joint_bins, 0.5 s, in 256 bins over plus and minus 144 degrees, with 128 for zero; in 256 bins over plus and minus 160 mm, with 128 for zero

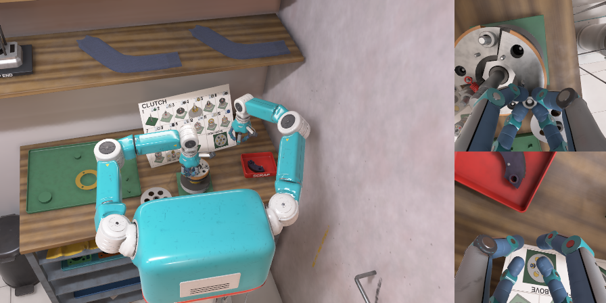R joints 105 47 -118 69 125 -66 -41, 576 -269 128, 0 1 -100, 34 94 1, 24, tips 0 -19 123, 19 0 123, 0 19 123, -19 0 123. L joints 90 23 -69 94 -90 90 -56, 399 -23 157, 1 -6 -100, -82 -57 3, 10, tips 0 12 123, 12 0 123, 0 -12 123, -11 0 123. Torso joints 414. Base. Camera -672 176 1555, 63 -20 -75, -21 -97 9

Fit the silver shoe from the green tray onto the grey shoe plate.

128 128 128 128 128 128 128 50 128 128 128 128 128 128 128 128 128 128 128 128 127 128 127 128 127 127 128 0 128 128 128 128 128 128 127 128 127 128 128 128 128 128 128 128
